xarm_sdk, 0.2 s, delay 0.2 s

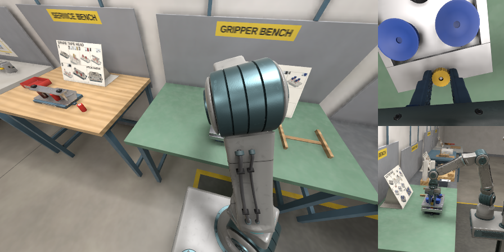R 486 149 107, 0 0 -100, -99 17 0, 25. Base. Head 14 49. Camera -1 169 589, 64 16 -75, 25 -97 0
arm.set_servo_cartesian([486.5, 148.5, 106.7, 179.9, 0.0, -99.8])
arm.set_gripper_position(197)
base.move(0.0, 0.0, 0.0)
head.move(14.4, 48.8)

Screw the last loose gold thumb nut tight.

arm.set_servo_cartesian([486.7, 148.7, 106.7, 179.9, -0.1, -128.8])
arm.set_gripper_position(0)
base.move(0.1, 0.0, 0.0)
head.move(14.3, 48.8)
